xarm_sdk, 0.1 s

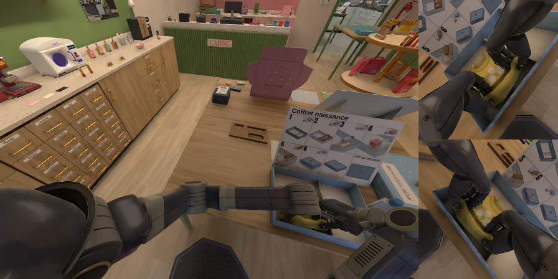R 324 -340 43, -25 3 -97, 91 35 -23, 10, tips 15 36 124, 21 62 125, 4 61 126, -13 57 122, -28 58 109. L 327 -234 41, -26 -2 -97, -89 39 23, 10, tips 15 -37 124, 21 -62 125, 4 -62 125, -13 -58 122, -28 -60 109. Base. Head 14 48. Camera 109 18 620, 65 17 -74, 25 -97 0
right.set_servo_cartesian([324.0, -339.7, 42.6, -166.8, -6.6, 109.6])
right.set_gripper_position(90)
right.move_thumb(15.1, 35.9, 124.2)
right.move_index(20.8, 61.5, 124.8)
right.move_middle(3.6, 60.7, 125.5)
right.move_ring(-12.5, 56.7, 121.7)
right.move_little(-27.6, 58.4, 109.5)
left.set_servo_cartesian([327.3, -233.9, 41.2, 166.5, -7.0, -111.9])
left.set_gripper_position(90)
left.move_thumb(15.3, -36.8, 123.6)
left.move_index(21.5, -62.1, 124.9)
left.move_middle(3.9, -61.7, 125.3)
left.move_ring(-12.9, -57.5, 121.9)
left.move_little(-27.7, -59.8, 108.9)
base.move(0.0, 0.0, 0.0)
head.move(14.4, 47.6)

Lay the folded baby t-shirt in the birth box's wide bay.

right.set_servo_cartesian([324.4, -339.7, 42.7, -166.9, -6.6, 109.7])
right.set_gripper_position(88)
right.move_thumb(15.4, 36.7, 124.0)
right.move_index(20.8, 61.4, 124.7)
right.move_middle(3.7, 60.5, 125.5)
right.move_ring(-12.5, 55.8, 121.7)
right.move_little(-27.5, 59.0, 109.5)
left.set_servo_cartesian([327.2, -233.6, 41.1, 166.5, -7.0, -111.8])
left.set_gripper_position(93)
left.move_thumb(15.4, -36.6, 123.6)
left.move_index(20.6, -62.1, 124.9)
left.move_middle(3.9, -61.4, 125.5)
left.move_ring(-12.9, -58.3, 121.9)
left.move_little(-27.7, -59.0, 108.9)
base.move(-0.2, -0.1, 0.0)
